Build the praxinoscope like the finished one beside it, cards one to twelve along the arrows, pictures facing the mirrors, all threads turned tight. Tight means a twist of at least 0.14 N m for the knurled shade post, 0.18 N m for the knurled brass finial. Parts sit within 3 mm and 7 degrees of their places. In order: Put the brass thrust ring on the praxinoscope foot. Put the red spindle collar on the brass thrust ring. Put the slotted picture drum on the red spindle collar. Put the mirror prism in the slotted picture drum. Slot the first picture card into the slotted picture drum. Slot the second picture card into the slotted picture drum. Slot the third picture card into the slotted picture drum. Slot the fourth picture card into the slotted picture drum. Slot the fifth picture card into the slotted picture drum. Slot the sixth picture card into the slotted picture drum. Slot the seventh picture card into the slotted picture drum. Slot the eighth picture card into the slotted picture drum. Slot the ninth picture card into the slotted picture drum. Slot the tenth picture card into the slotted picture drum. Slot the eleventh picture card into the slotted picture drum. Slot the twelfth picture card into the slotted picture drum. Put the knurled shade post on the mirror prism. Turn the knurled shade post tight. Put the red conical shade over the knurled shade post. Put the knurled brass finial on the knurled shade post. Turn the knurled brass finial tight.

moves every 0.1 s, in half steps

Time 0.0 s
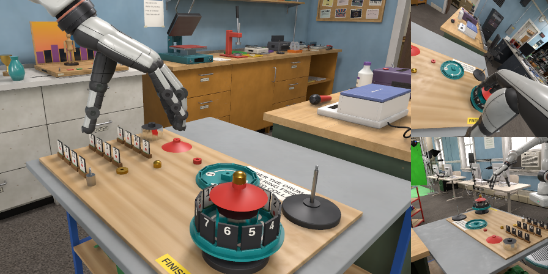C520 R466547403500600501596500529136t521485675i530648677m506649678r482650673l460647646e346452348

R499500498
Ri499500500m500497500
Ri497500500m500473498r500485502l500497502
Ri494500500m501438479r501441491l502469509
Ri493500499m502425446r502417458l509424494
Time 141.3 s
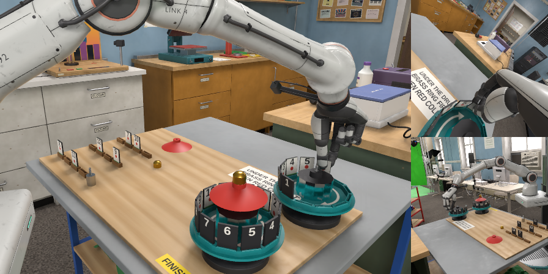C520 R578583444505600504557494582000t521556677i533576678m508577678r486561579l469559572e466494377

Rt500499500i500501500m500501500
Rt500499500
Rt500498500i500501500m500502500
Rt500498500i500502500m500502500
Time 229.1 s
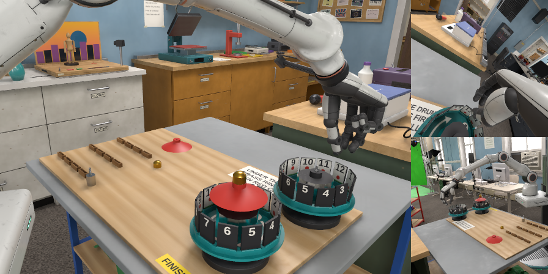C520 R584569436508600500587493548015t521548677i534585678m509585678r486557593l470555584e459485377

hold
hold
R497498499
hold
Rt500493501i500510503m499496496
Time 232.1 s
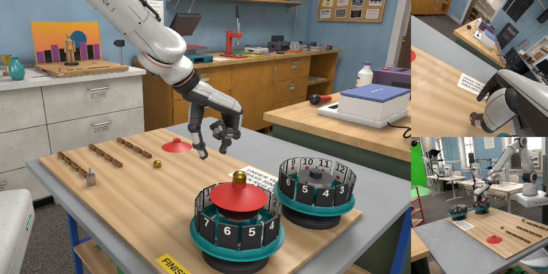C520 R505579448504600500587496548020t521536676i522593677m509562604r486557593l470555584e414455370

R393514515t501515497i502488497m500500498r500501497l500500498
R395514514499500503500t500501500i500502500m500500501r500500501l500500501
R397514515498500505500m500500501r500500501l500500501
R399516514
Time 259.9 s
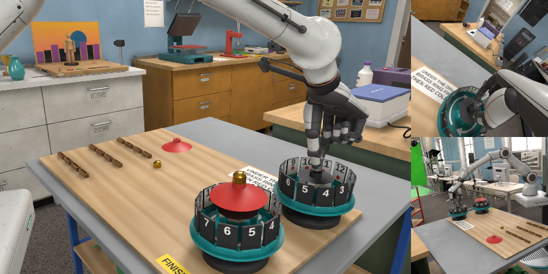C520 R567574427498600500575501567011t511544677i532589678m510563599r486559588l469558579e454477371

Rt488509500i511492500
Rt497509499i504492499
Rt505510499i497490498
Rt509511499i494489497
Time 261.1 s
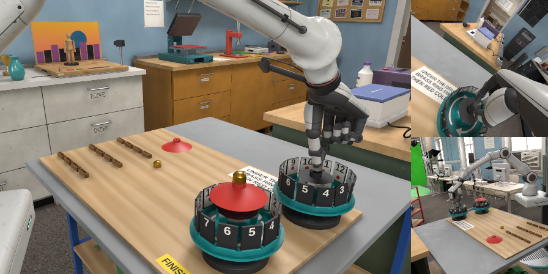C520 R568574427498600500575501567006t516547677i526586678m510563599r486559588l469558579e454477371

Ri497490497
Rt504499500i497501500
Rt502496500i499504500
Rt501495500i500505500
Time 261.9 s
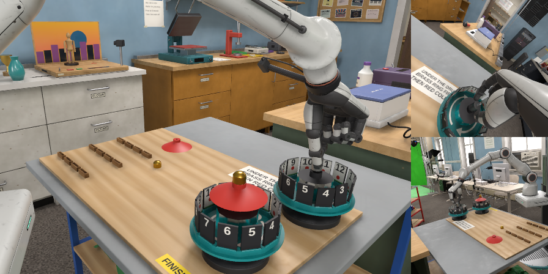C520 R567574427498600500575501567008t508545677i536587678m510563599r486559588l469558579e454477371

Rt493509499i507492499
Rt502509499i499491498
Rt508510499i494489498
Rt509510499i494489497
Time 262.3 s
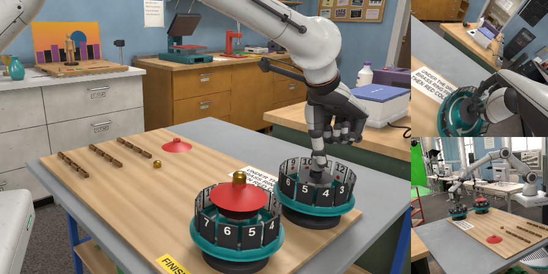C520 R567574427498600500575501567000t505554676i537580678m510563599r486559588l469558579e454477371

Rt509505500i495492498
Rt510505499
R498500496t511505499i495493497
Rt511506498i494493496
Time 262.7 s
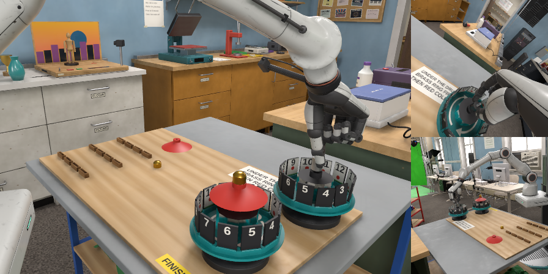C520 R567574427498600500575501567000t510551676i534582678m510563599r486559588l469558579e454477371

Rt511506498i493493496
Rt511507497i493492496
Rt511508497i494491497
Ri495490497
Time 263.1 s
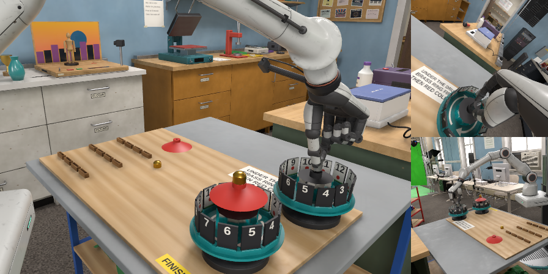C520 R567574427498600500575501567006t518547676i525586678m510563599r486559588l469558579e454477371

Rt508510497
Rt502497500i498502500
Rt501495500i500505500
Rt498495500i502505500
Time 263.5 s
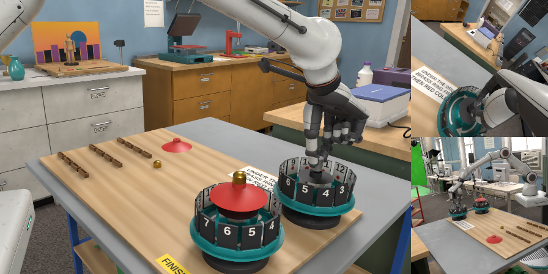C520 R567574427498600500575501567011t521543676i522589678m510563599r486559588l469558579e454477371

Rt492498500i507502500
Rt486504500i513497500
Rt484508500i514492500
Rt490509499i510491499
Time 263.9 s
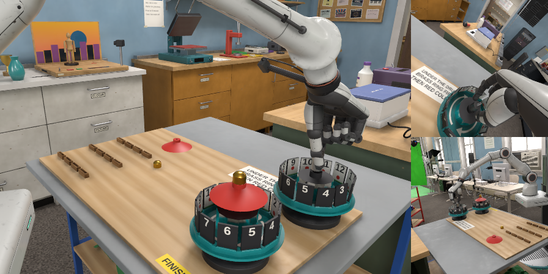C520 R567574427498600500575501567006t505547677i538585678m510563599r486559588l469558579e454477371

Rt498509499i502491499
Rt506510499i496490498
Rt509511499i494489497
Rt509505500i495493498
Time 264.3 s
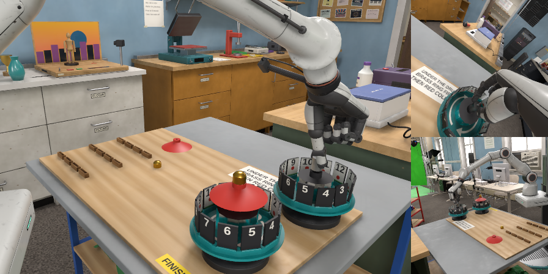C520 R567574427498600500575501567000t506554676i537579678m510563599r486559588l469558579e454477371

hold
Rt510504499i495494497
Rt511505498i494494496
Rt512505498i493493496
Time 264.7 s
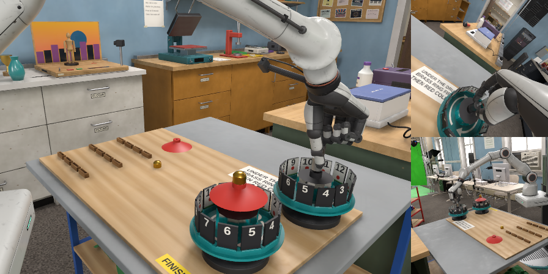C520 R567574427498600500574501567001t510551676i533583678m510563599r486559588l469558579e454477371

Rt512506498i493493497
Rt512508498i494491497
Rt511509497i495490497
Rt509510497
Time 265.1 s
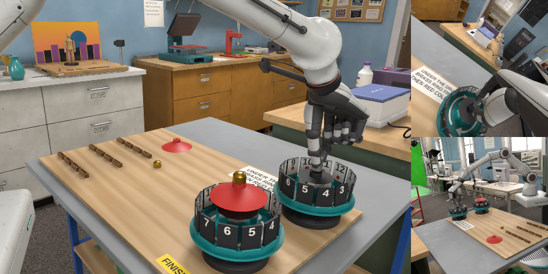C520 R568574427498600500575501567006t519547677i523586678m510563599r486559588l469558579e454477371

Rt504498499i498501499
Rt501495500i499504500
Ri500505500
Rt496497500i505502500
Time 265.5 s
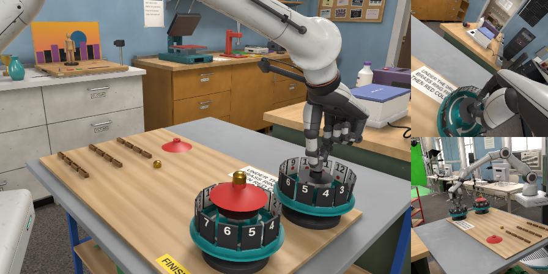C520 R567574427498600500575501567013t520543676i523590678m510563599r486559588l469558579e454477371

Rt489501500i511499500
Rt484506500i515494500
Rt486509500i512492500
Rt494509499i505492499
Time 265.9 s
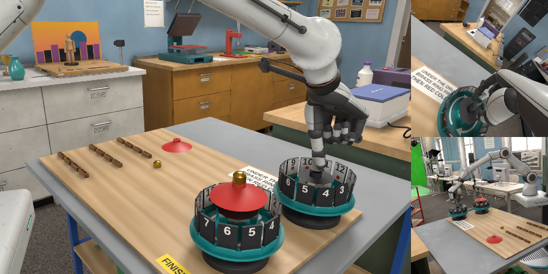C520 R567574427498600500575501567003t503549676i539584678m510563599r486559588l469558579e454477371

Rt504510499i498490498
Rt509511499i494489497
Rt510506500
Ri495492498
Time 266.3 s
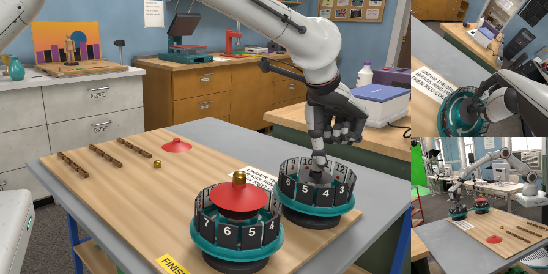C520 R567574427498600500574501567000t507554676i537581678m510563599r486559588l469558579e454477371

Rt509505499i495493497
Rt510505498i495492496
Rt511505498i494492496
Rt511506497i493492496
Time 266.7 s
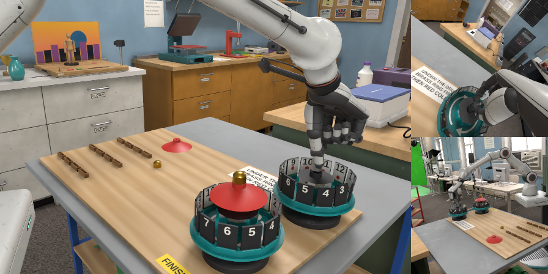C520 R567574427498600500575501567002t512550676i532584678m510563599r486559588l469558579e454477371

Rt511507497i493492496
Rt510509497i494491497
Rt509510497i496490497
Rt504499500i497500500
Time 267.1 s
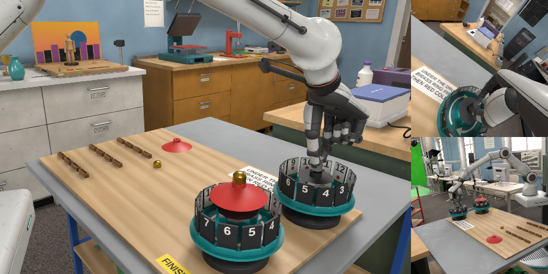C520 R567574427498600500575501567006t520547676i523586678m510563599r486559588l469558579e454477371

Rt502496500i499503500
Rt501495500i500505500
Rt498496500i503503500
Rt491500500i509500500
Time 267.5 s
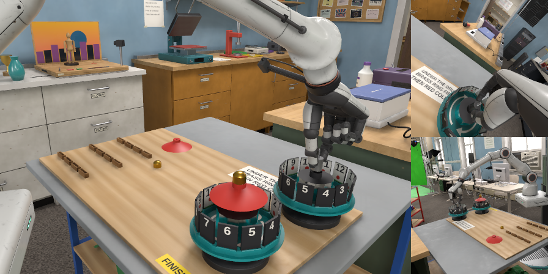C520 R567574427498600500575501567014t520542676i524590678m510563599r486559588l469558579e454477371

Rt485505500i514496500
Rt485509500i514492500
Rt491509500i508492500
Rt500509499i500491498
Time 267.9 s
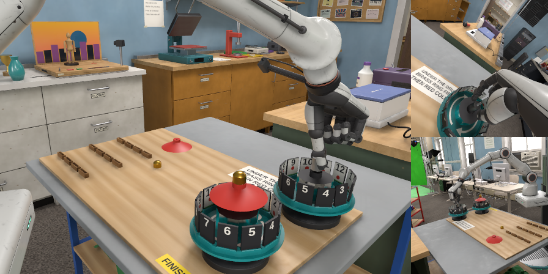C520 R567574427498600500575501567000t503551677i540582678m510563599r486559588l469558579e454477371

Rt507510499i495490497
Rt509510499i494489497
Rt508505500i495493498
Rt509504499
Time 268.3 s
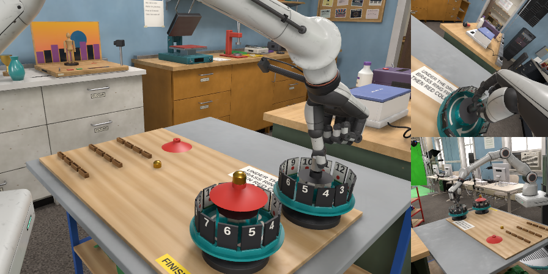C520 R567574427498600500575501567000t507554676i536580678m510563599r486559588l469558579e454477371

Rt510504499i495494497
Rt511505498i494494497
Rt512506498i493493497
Rt512507497i493492496
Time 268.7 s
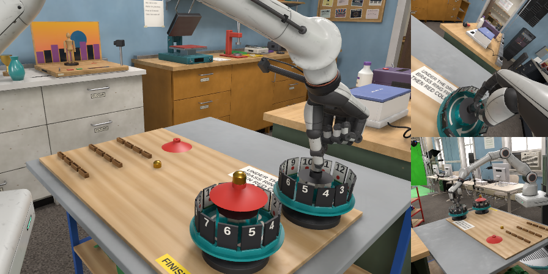C520 R567574427498600500574501567004t512549676i530584678m510563599r486559588l469558579e454477371

Rt512508497i494491496
Rt511510497i496490497
Rt509511497i498490497
Rt503498500i498502500
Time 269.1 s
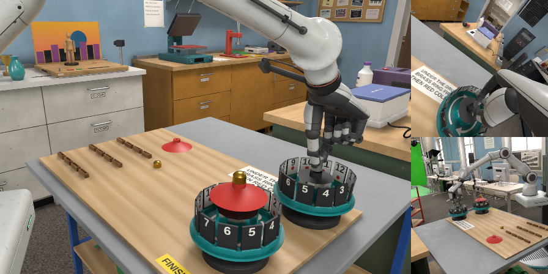C520 R568574426498600500575501567006t520547676i523586678m510563599r486559588l469558579e454477371

Rt501495500i499505500
Rt500495500i501504500
Rt494498500i506502500
Rt487502500i512498500
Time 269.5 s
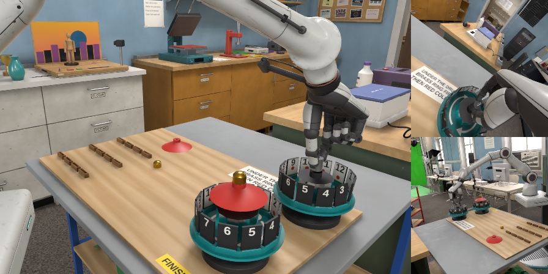C520 R567574427498600500575501567013t517542676i526590678m510563599r486559588l469558579e454477371

Rt484507500i515493500
Rt488509499i511491499
Rt497509499i504491499
Rt505510499i497491498
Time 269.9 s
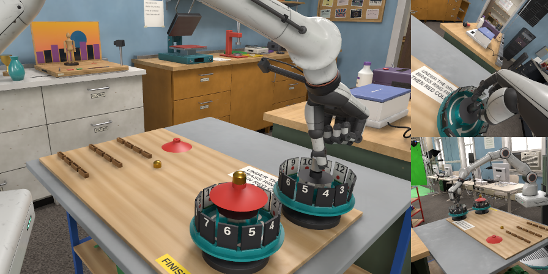C520 R567574427498600500575501567000t504552676i540581677m510563599r486559588l469558579e454477371

Rt509511499i494489497
Rt509506500i494492498
Rt509505500
Rt510505499i495493497
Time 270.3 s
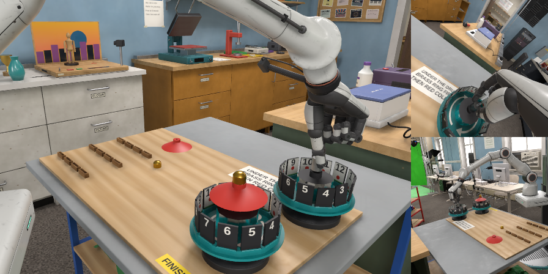C520 R567574427498600500574501567000t508553677i536582678m510563599r486559588l469558579e454477371

Rt510505498i495492496
Rt510506498i493492496
Rt511507497i493492496
Rt511508497i493491496
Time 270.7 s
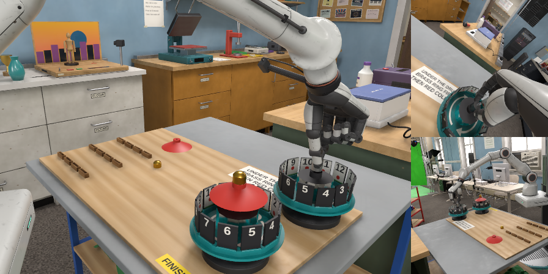C520 R567574427498600500574501567004t515548676i528585678m510563599r486559588l469558579e454477371

Rt510509497i495491497
Rt509510497i497490497
Rt503499500i497501500
Rt502496500i499504500
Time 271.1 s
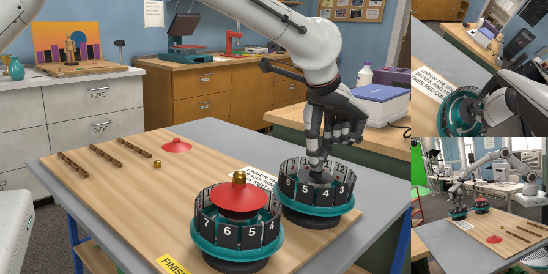C520 R567574427498600500575501567008t520546677i522587678m510563599r486559588l469558579e454477371

Rt501495500i500505500
Rt497497500i504503500
Rt489500500i510499500
Rt484506500i514495500
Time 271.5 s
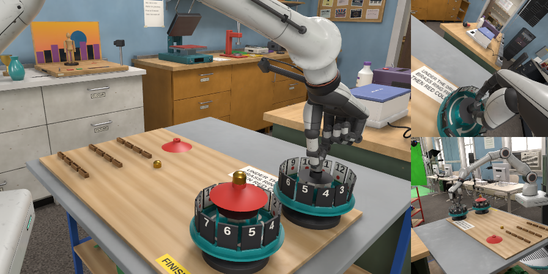C520 R567574427498600500575501567012t513543677i530590678m510563599r486559588l469558579e454477371

Rt485509500i513492500
Rt493509499i507492499
Rt502510499i499491498
Rt508510498i495489497
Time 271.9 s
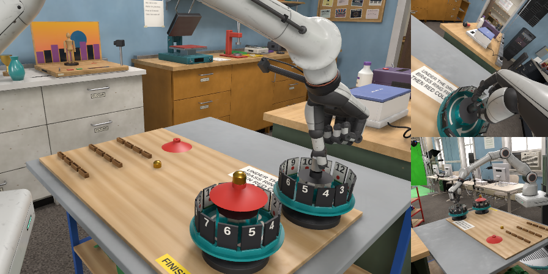C520 R567574427498600500575501567000t505554676i538580677m510563599r486559588l469558579e454477371

Rt509510499i494489498
Rt508505500i495493498
Rt509504499
Rt511504499i495494497
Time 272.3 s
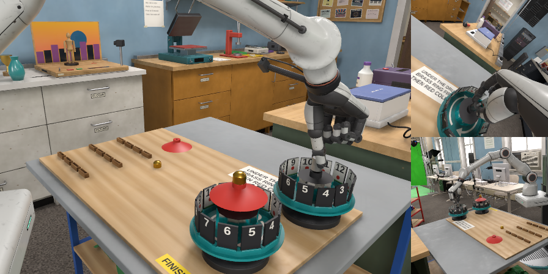C520 R567574427498600500574501567000t507553676i535581678m510563599r486559588l469558579e454477371

Rt512505498i494494496
Rt512506498i493493497
Rt512507497i493492496
Rt512509497i494491497
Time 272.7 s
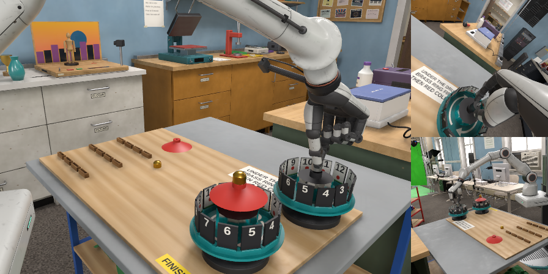C520 R568574427498600500575501567005t515547676i527585678m510563599r486559588l469558579e454477371

Rt511510497i496490497
Ri498490497
Rt503497500i499502500
Rt501494500i500505500
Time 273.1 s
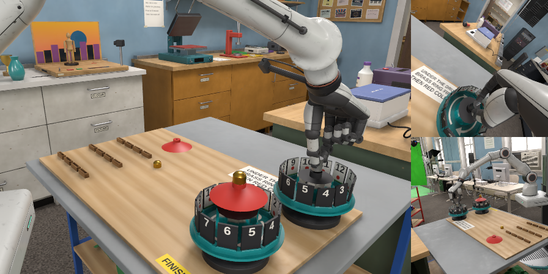C520 R568574426498600500575501567009t520545676i522588678m510563599r486559588l469558579e454477370

Rt499495500i502504500
Rt492498500i507501500
Rt486504500i513497500
Rt484508500i514493500
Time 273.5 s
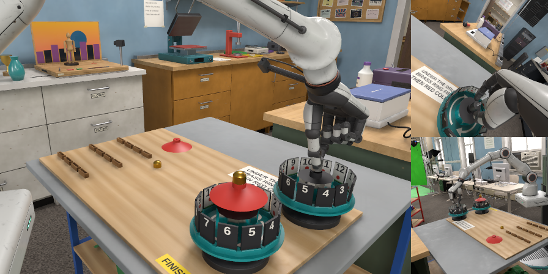C520 R567574427498600500575501567010t510544677i533588678m510563599r486559588l469558579e454477371

Rt490509499i510492499
Rt498509499i502491498
Rt506510499i496490498
Rt509511499i494489497
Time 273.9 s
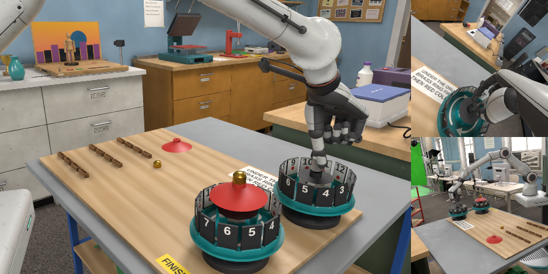C520 R567574427498600500575501567000t505554676i538580677m510563599r486559588l469558579e454477371

Rt509505500i495492498
Rt509505500i495493498
Rt510504499i495493497
Rt510505498i494493496
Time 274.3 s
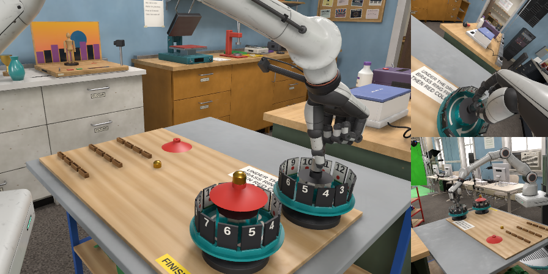C520 R567574427498600500574501567000t509552677i535582678m510563599r486559588l469558579e454477371

Rt511506497i494492496
Rt511507497i493492496
Rt511508497i494491497
Rt510509497i495490497
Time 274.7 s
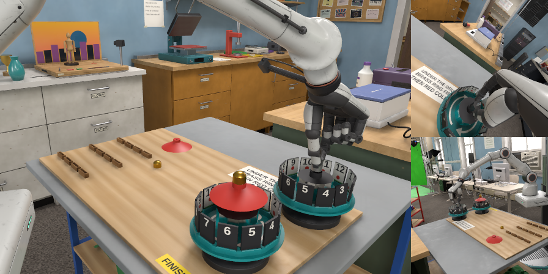C520 R567574427498600500575501567006t517547676i526586678m510563599r486559588l469558579e454477371

R497498499t509510497i497490497
Rt503498500i497501500
Rt501496500i499505500
Rt500495500
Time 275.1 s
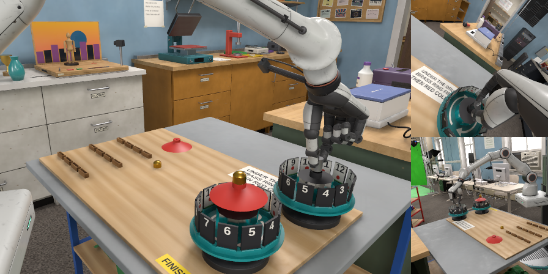C520 R567574427498600500575501567011t521544676i522589678m510563599r486559588l469558579e454477371

Rt495497500i505503500
Rt489502500i511499500
Rt484507500i515494500
Rt486509500i512492500
